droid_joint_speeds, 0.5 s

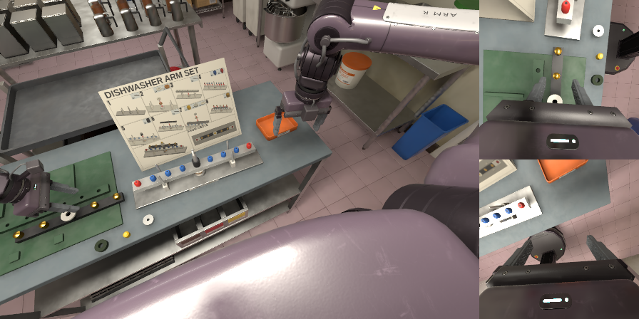R joints 122 68 -123 114 -83 9 148, 419 -331 1023, -1 0 -100, -26 -97 0, 110. L joints 94 60 -119 79 -56 27 -155, 514 340 902, 2 -38 -92, -100 -4 0, 52. Torso joints 783. Base. Camera 120 -27 1480, 49 -21 -85, -39 -92 0

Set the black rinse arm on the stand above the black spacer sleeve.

[0.00, 0.00, 0.00, 0.00, 0.00, 0.00, 0.00, 0.00, -0.10, -0.03, -0.13, -0.50, 0.02, 0.28, -0.37, 0.53, 0.000, 0.000, 0.000, 0.000]
